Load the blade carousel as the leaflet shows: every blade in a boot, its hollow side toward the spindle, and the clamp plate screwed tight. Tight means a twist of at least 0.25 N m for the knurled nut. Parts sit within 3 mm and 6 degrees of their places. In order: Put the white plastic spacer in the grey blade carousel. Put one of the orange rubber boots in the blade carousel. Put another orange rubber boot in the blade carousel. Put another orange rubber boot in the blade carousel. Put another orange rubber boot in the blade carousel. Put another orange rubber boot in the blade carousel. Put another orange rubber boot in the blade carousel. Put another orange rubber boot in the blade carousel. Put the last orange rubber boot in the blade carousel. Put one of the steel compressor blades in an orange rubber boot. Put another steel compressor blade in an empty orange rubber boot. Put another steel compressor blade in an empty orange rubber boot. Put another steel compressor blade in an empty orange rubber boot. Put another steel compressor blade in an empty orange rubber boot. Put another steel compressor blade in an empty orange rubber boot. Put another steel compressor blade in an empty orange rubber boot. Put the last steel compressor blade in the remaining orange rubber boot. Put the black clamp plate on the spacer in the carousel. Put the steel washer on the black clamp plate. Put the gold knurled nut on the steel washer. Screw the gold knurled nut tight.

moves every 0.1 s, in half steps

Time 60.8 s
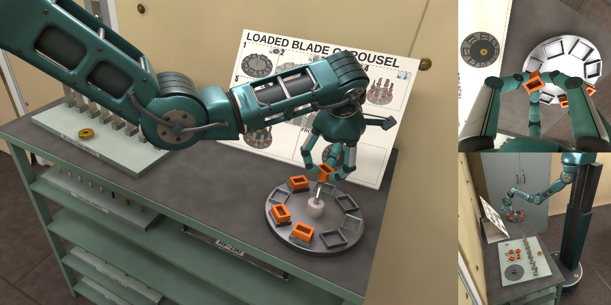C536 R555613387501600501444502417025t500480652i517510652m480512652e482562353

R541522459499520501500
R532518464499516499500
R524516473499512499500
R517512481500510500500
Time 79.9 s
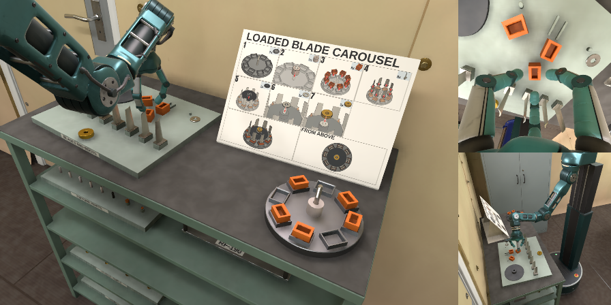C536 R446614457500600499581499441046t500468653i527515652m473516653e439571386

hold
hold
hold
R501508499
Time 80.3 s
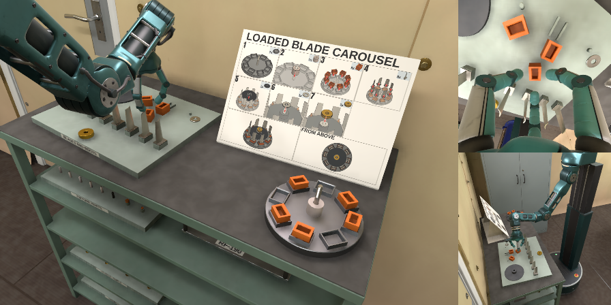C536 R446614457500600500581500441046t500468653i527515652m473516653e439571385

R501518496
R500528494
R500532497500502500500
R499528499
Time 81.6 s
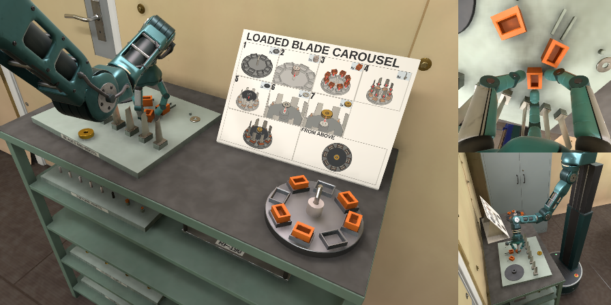C536 R446623456500600500580500440037t500474653i524514653m477513653e439572383

Rt500506500i495497500m505497500
Rt500506500i494497500
Rt500501500i499499500m505497500
Rm505497500
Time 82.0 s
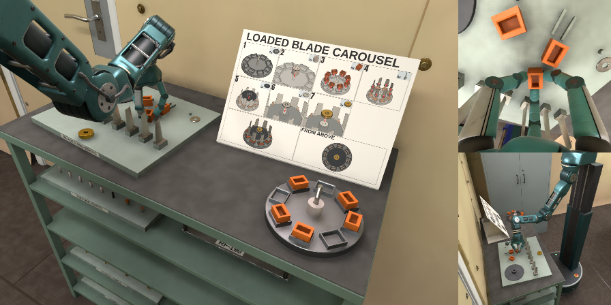C536 R446622456500600500580500440028t500478654i521512654m481511653e439572383

Rt500503498i496498498m501499499
Rt500509497i490494496m506496497
Rt500513495i485491493m511494494
Ri485491493m512493494
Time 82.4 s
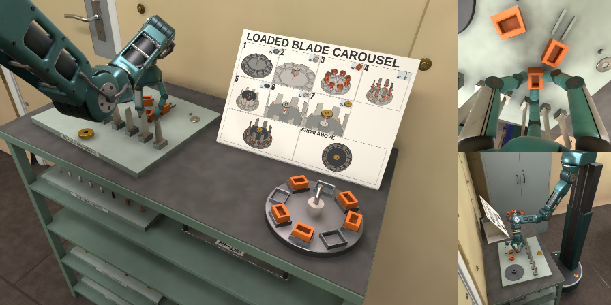C536 R446623456500600500580500440026t500480653i520512653m483510652e439572383

hold
R500496500
R500492503m510494495
R504480498
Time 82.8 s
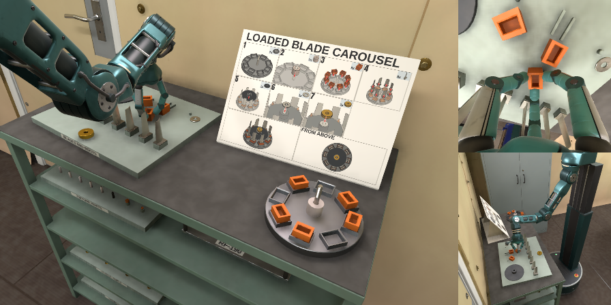C536 R446622456500600500580500440025t500480653i520512653m483510652e439572384

R509466492499500499500
R523458483
R540456476499502499500
R555460465499504499500
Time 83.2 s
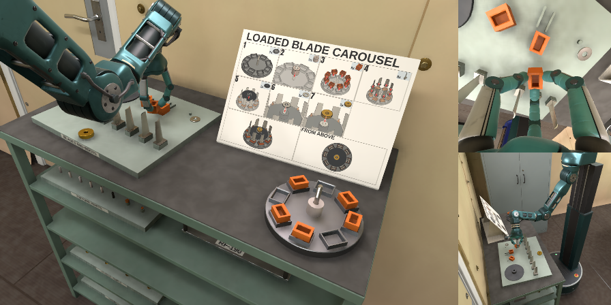C536 R451614453501600499580499440025t500480653i520512653m483510652e441572383

R564468455499506499500t500512495i485490493m511494494
R572476443499506499500t500513494i484489492m513493493
R580482434500508497500t500514494i482489491m514492492
R585490428500512497500t500515493i481488490m515492492
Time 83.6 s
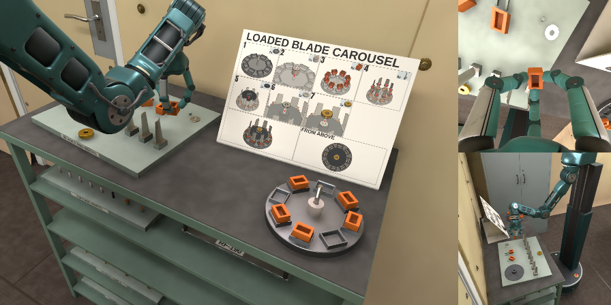C536 R469608439502600500576498435024t500480653i520511653m484509652e447574377

R589496424500514497500i481488490
R590504417503516497500i482488490
R589510411503518497500i482488490
R591514407503518497500i482488490
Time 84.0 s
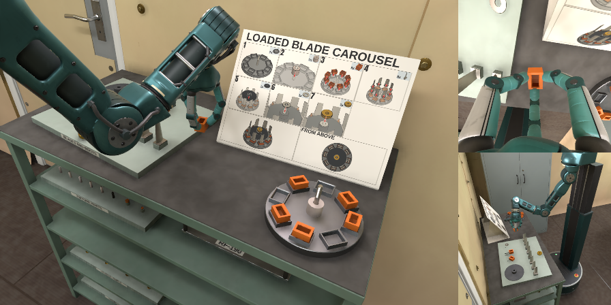C536 R488609421504600502567499426024t500480653i520511653m484509652e453577367

R591514409503518497500i482488490
R590514414501518499500i482488490
R591516418500516500500i482488490
R587518422500514500500t500513494i483488491m513493493
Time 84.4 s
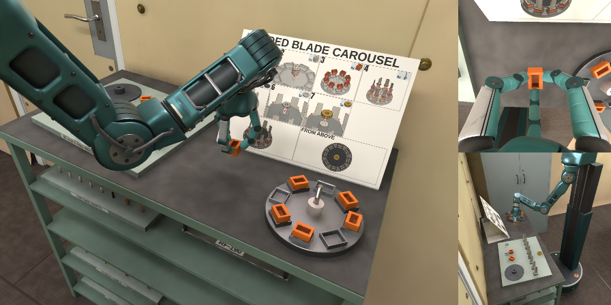C536 R508612403504600503558500418024t500480653i520511653m484509652e460577358

R579522429500514500500t500515493i482487490m514492492
R571522432499510501500i482487490
R561520434497508500500i482487490m514492493
R554516441497506500500i482487491
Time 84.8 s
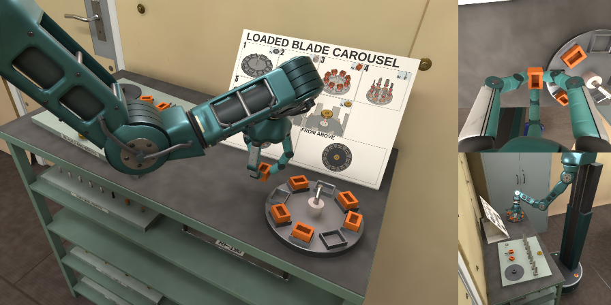C536 R523617388503600502551500414024t500480653i520511653m484509651e468574352

R548512449497502503500i482487491
R541508459497500503500t500513495i484488492m512493494
R532508467497498503500i484488491
R519506479t501513494i484488491
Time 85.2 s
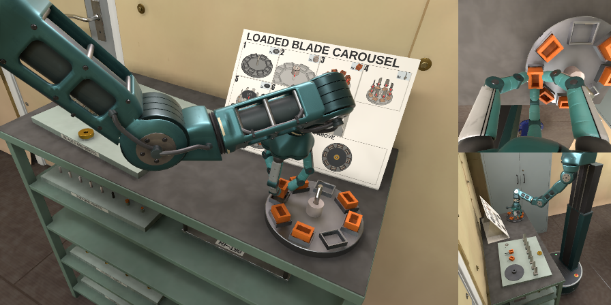C536 R531619379500600501552500414024t500480653i520511653m484509652e475569349

R505502491499498501500i484487491
Ri484487491
R499498501499500499500i484487491
Ri484487491
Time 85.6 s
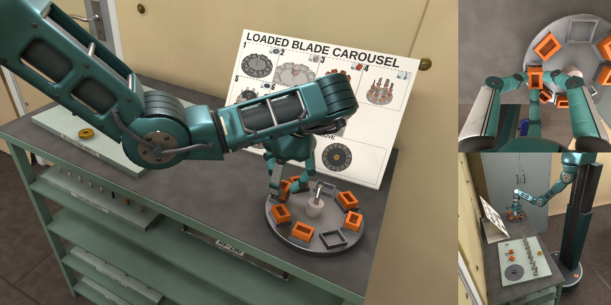C536 R531619379500600500552500415024t500480653i520511653m484509652e476568349

R500500500i484487491
R499502499501502499500i484487491
R496504496505504497500i484487491
R496506496507504495500i484487491m512494494
